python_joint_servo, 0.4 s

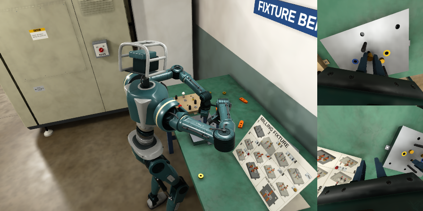R joints 123 79 -124 133 93 -85 40, 321 -308 163, 0 0 -100, -20 98 0, 27. L joints 89 -3 -104 87 90 -76 40, 381 -95 76, 0 0 -100, -76 -65 0, 17. Torso joints 450. Base. Camera -402 -1025 1085, 35 74 -57, 86 -50 -11
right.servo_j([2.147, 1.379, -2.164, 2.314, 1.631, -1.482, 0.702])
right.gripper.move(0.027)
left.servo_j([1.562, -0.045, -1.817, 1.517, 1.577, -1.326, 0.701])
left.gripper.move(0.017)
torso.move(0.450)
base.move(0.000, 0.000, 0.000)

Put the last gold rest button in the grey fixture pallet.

left.servo_j([1.555, -0.034, -1.823, 1.521, 1.570, -1.319, 0.694])
left.gripper.move(0.000)
